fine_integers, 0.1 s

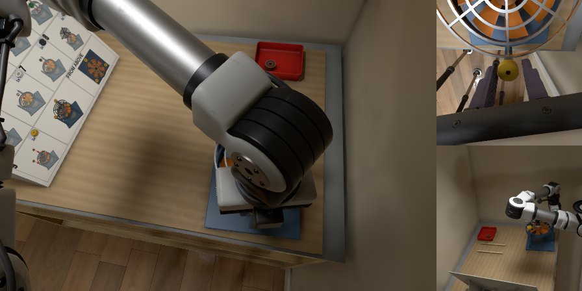R 373 -287 188, 0 0 -100, 9 -100 0, 35. Base. Camera 274 -255 605, 44 7 -90, 2 -100 -6
37298,-28742,18826,-31382,-1383,26,3504,0,0,0

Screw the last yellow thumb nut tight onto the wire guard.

37291,-28732,18831,-31008,-4986,23,4,5,1,1
